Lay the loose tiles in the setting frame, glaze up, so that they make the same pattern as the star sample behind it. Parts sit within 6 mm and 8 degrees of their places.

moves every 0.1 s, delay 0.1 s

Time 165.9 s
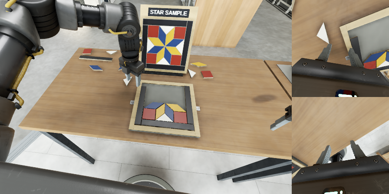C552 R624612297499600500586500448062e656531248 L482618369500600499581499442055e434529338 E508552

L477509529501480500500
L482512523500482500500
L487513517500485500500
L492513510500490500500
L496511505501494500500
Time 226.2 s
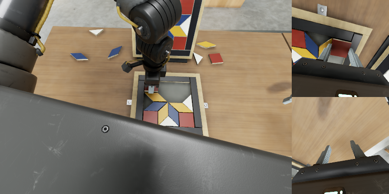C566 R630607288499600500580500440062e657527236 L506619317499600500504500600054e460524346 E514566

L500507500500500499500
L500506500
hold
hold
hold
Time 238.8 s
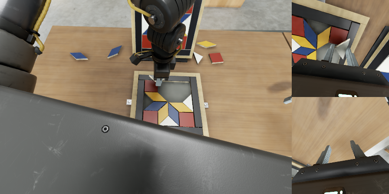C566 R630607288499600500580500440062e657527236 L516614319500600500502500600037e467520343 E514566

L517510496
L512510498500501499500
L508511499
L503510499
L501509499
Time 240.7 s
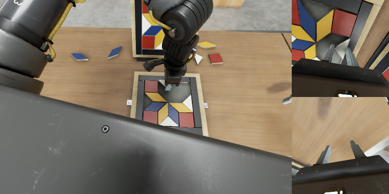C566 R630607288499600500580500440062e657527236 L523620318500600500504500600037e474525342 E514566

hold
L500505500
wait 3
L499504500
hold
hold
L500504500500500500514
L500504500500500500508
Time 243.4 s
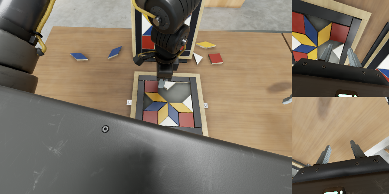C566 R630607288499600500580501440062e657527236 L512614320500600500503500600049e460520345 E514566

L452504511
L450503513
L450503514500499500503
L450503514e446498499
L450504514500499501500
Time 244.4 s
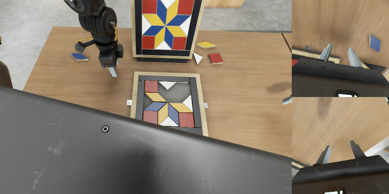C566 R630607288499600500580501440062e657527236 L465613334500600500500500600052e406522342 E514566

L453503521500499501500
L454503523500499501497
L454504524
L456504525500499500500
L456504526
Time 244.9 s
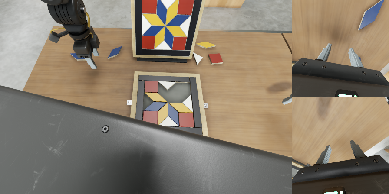C566 R630607288499600500580501440062e657527236 L442613345500600500499500600054e385525331 E514566

L460504525501499500500
L464504524501499501500e482503485
L470507520
L475509517500499501500
L482511512
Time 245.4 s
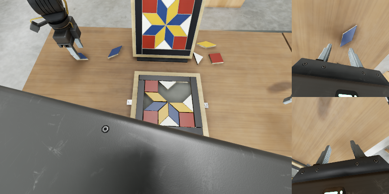C566 R630606288499600500580500440062e657527236 L425613356500600500498500600054e376527325 E514566

L487513509
L493513505
L497511503501499500500
L500509500
L500507500
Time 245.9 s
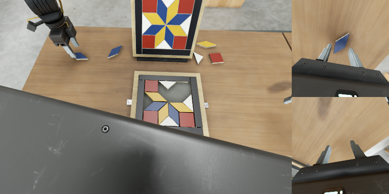C566 R630606288499600500580500440062e657527236 L420617360500600500496500600054e375529324 E514566

hold
hold
hold
L500505500
L500507500
L499512500
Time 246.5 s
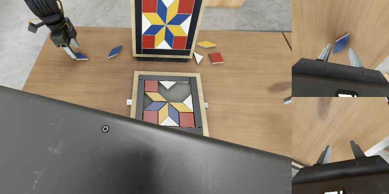C566 R630606288499600500580500440062e657527236 L420618360500600500496500600054e375530324 E514566

L499516500
L499519500
L500519500
L500515500
L500510500
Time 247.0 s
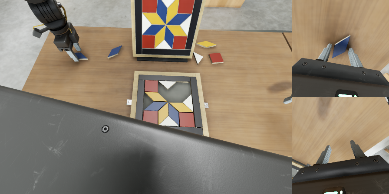C566 R630606288499600500580500440062e657527236 L420624360500600500496500600054e375533325 E514566

L500506500
hold
hold
L500504500500500500496
hold
L500504500500500500496
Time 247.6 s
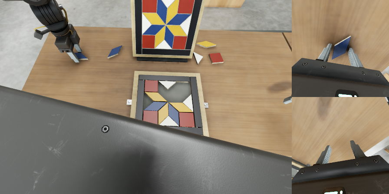C566 R630606288499600500580500440062e657527236 L420625360500600500496500600050e375533326 E514566

hold
L500504499500500500496
hold
L500504500500500500496
hold
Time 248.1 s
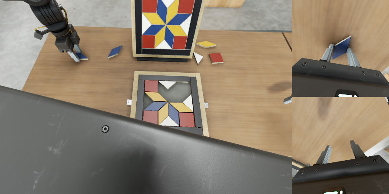C566 R630606288499600500580500440062e657527236 L420625360500600500496500600038e375534326 E514566

L500504500500500500496
hold
L500504500500500500496
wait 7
L500502500
L500500500
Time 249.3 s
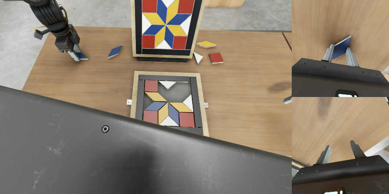C566 R630606288499600500580500440062e657527236 L420624360500600500496500600037e375533326 E514566

L500496500e500493499
L500491499
L501487499
L502485499500501500500
L503486498499502500500
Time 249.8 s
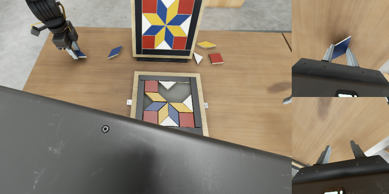C566 R630607288499600500580500440062e657527236 L420619360500600501497499600037e375530325 E514566

L506488496499503500500
L511493494500504500500
L516497492500506500500
L521501490500508500500
L526503487500509500500
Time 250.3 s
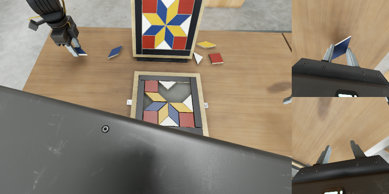C566 R630607288499600500580500440062e657527236 L426614357500600500505500600037e377528326 E514566

L532504484500509500500e519492513
L536503482499509500500
L538503481499509500500
L540504480500509499500
L540505480500509499500
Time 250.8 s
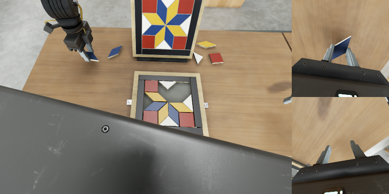C566 R630607288499600500580500440062e657527236 L443613348499600500520500598037e388524333 E514566

L540504480500509499500
L539503480499509500500e538492518
L540504480500509500500
L540504480500509500500
L540504479500508500500
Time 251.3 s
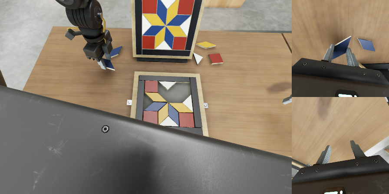C566 R630607288499600500580500440062e657527236 L462614338499600500535500594037e407522342 E514566

L539503480499508500500
L540504479499509500500e547495510
L540504480500509499500
L540503479500509499500
L540503480500509500500
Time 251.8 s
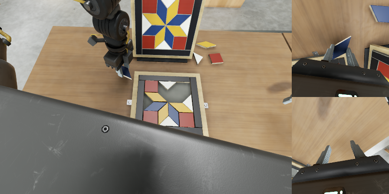C566 R630607288499600500580500440062e657527236 L481614329500600500548500588037e429520347 E514566

L540504480500509500500
L539504480500509500500
L539504480500509499500e546497495
L539504480500509500500
L537504481500509500500
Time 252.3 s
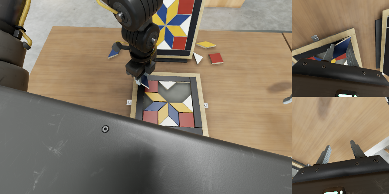C566 R630607288499600500580500440062e657527236 L501614319499600500561500579037e453519346 E514566

L534504483500509500500
L530505485500509499500
L524507488500508499500
L519508491500507499500
L514510493500506500500
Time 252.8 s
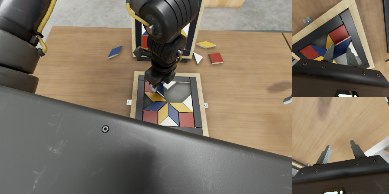C566 R630607288499600500580500440062e657527236 L515615312500600500571500570037e469520342 E514566

L510510495500504500500
L505510497
L502509499500501500500
L500508500
hold
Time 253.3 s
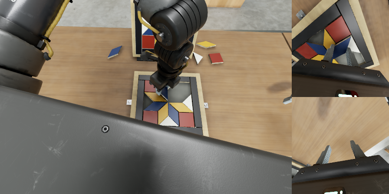C566 R630607288499600500580500440062e657527236 L517618311499600500574500567037e472523342 E514566

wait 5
L499504500
hold
L499504500
hold
hold
L500504500
hold
L501506500
L501507501
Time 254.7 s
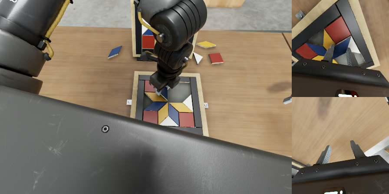C566 R630607288499600500580500440062e657527236 L517618311499600500574500567037e472523342 E514566

L501508501
L500507501500500499500
L500507500
L500507500
hold
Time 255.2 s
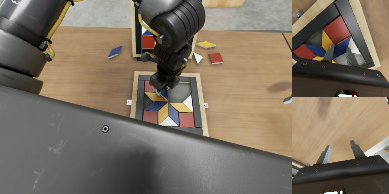C566 R630607288499600500580500440062e657527236 L518620311500600500574500567037e472525342 E514566

L500505500
hold
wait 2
L499504500500499500514
L500504500500499500508
hold
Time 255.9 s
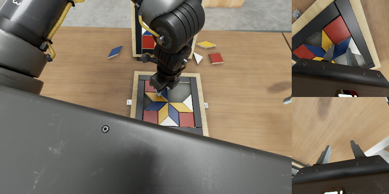C566 R630607288499600500580500440062e657527236 L518620311500600500574500568044e472525342 E514566

hold
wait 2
L499503500
L499502500
L499498500
L500496500
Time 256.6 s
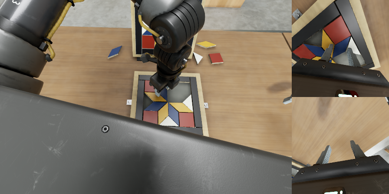C566 R630607288499600500580500440062e657527236 L517619311500600500574500568045e472524342 E514566

L499493500500501500500
L497492500500502500500
L492491501500505500500e491486499
L486493503500507500505
L477496505500510500500
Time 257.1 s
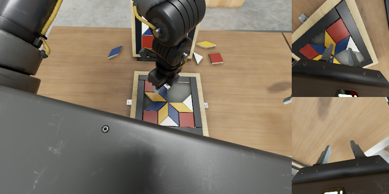C566 R630607288499600500580500440062e657527236 L515614312500600500577500563045e469519342 E514566

L469500507500513500504
L461503511500515500500
L457504513500515500500
L454504516500514501500
L453503517500514501503e448497505
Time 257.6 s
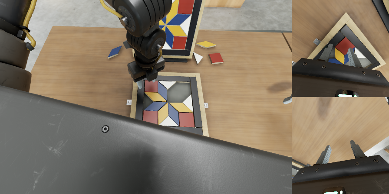C566 R630607288499600500580501440062e657527236 L494613318500600500591500542049e450518346 E514566

L453503520500514501500
L455504522500515500500
L457505526500515500500
L459504529500515500500
L463504533500514501500e451503492
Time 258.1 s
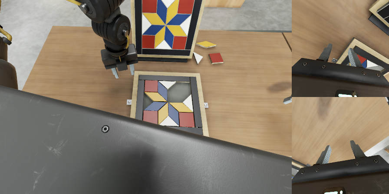C566 R630606288499600500580500440062e657527236 L475612328500600500598500521052e422520346 E514566

L467503536500514501500
L472503541500515500504
L477503544500515500500
L484505546501515500500
L491506546501514500497e498501500
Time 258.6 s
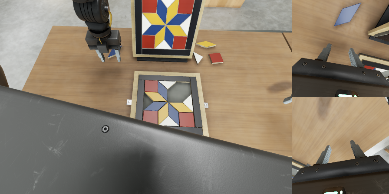C566 R630606288499600500580500440062e657527236 L462612348500600499600500496056e406522342 E514566

L497507544501515500500
L502509538501514500500
L504512529500513500500
L504513520501510500500
L503513512501507500500
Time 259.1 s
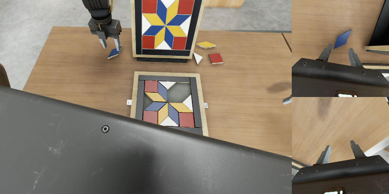C566 R630607288499600500580500440062e657527236 L462616365500600499597500475053e410524344 E514566

L502512505
L501509501
L500507500
L500505500
hold
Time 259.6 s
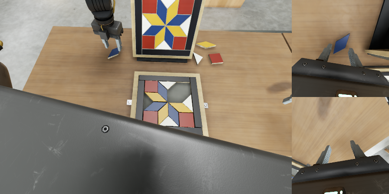C566 R630607288499600500580500440062e657527236 L463618366500600500596500472053e411526344 E514566

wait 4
L501504500
hold
hold
hold
L500505500
L500507500500501500500
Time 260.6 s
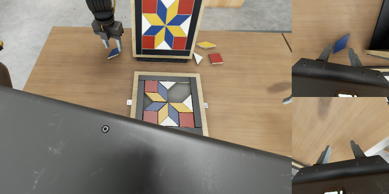C566 R630607288499600500580500440062e657527236 L463618366500600500596500472053e411526345 E514566

L500511501
L500515501500501501500
L500517501
L500517501
L500514501
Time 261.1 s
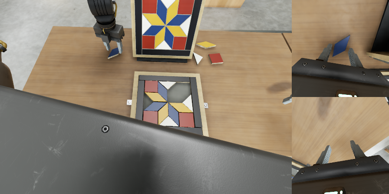C566 R630607288499600500580500440062e657527236 L463623367499600500596501471053e412529346 E514566

L500510500
hold
hold
L500504500500500500496
hold
hold
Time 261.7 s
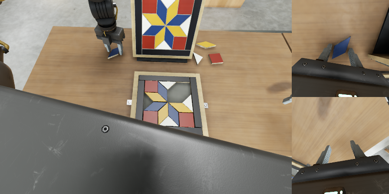C566 R630607288499600500580500440062e657527236 L463625367499600500596501471052e413530346 E514566

L499504500500500500496
hold
L500504500500500500496
hold
L500504499500500500496
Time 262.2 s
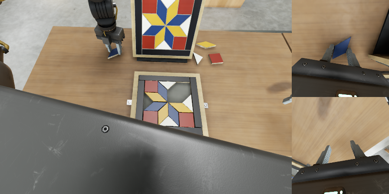C566 R630607288499600500580500440062e657527236 L463625367499600500596501471041e413530346 E514566

hold
L500504500500500500496
L500504500
hold
hold
L500504500500500500506
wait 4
L500502500
L499500500
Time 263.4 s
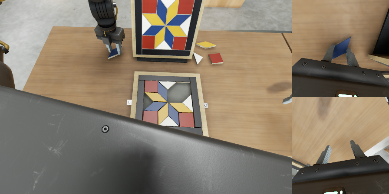C566 R630607288499600500580500440062e657527236 L463625367499600500596501471037e413530346 E514566

L499496500
L500491499
L500487499
L500485499500501500500
L500486496e498486496
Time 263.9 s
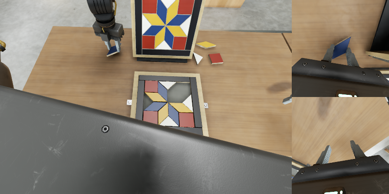C566 R630607288499600500580500440062e657527236 L463619367499600500595501470037e412526345 E514566

L501488492499502500500
L501492486499503500500
L501497481500504500500
L502501474500505500500
L503503468500506500500
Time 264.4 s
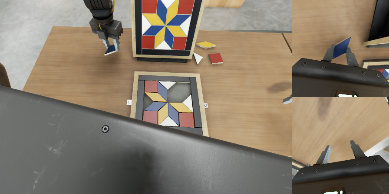C566 R630607288499600500580500440062e657527236 L463614359499600500594501465037e410522343 E514566

L507504463499506500500
L511504460499506500500e506496501
L516504459499506500500
L519504459500506500500
L523504460500506500500
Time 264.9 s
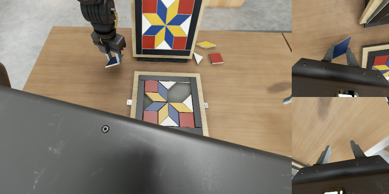C566 R630607288499600500580500440062e657527236 L469614340499600500590501456037e414520344 E514566

L526504463500505500500
L530504466499505500500e541494506
L532504468499506500500
L535504470499506500500
L536504472500506500500
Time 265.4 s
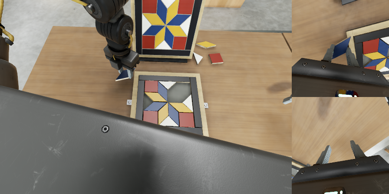C566 R630607288499600500580500440062e657527236 L484614324499600500585501448037e435518347 E514566

L538504475500505499500
L538504477500506499500
L540504479500506499500e548497493
L541503481500506500500
L543503483500505500500
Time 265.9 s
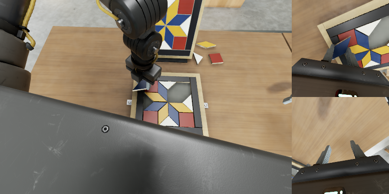C566 R630607288499600500580500440062e657527236 L503614313499600500580501440037e459518344 E514566

L543503484499505500500
L542504485500506500500
L542504486500506499500
L539504488500506499500
L535505490500505499500
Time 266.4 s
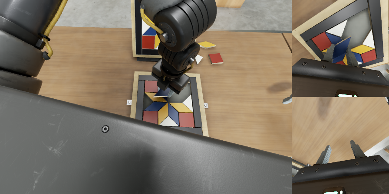C566 R630607288499600500580500440062e657527236 L523614306499600500574500432037e478519338 E514566

L529507493500505500500
L523509494500505500500
L517510496500504500500
L511510498500503499500
L506510499e506501496
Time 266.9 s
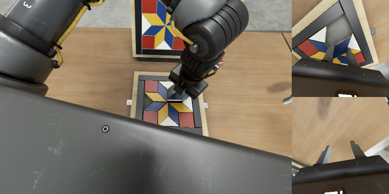C566 R630607288499600500580500440062e657527236 L534616303499600500568500427037e488522333 E514566

L503509500
L501507500
L500505500
hold
hold
hold
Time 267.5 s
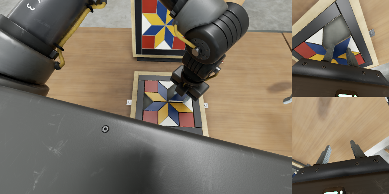C566 R630607288499600500580500440062e657527236 L535618303500600500568500427037e488522333 E514566

L500504500
L500505500
L500506500
L500507500
L500508500500501500500
L500508500
L500508500
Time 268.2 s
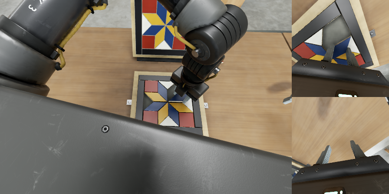C566 R630607288499600500580500440062e657527236 L535619303500600500568500426037e489523333 E514566

L500507500
L500506500
L500505500
hold
hold
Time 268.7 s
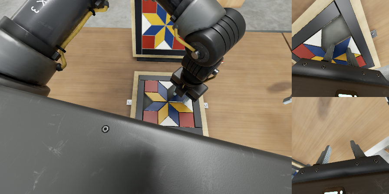C566 R630607288499600500580500440062e657527236 L535620303500600500568500426037e489524333 E514566

hold
L500504500500500500515
L500504500500500500508
hold
L499504500500500500496
hold
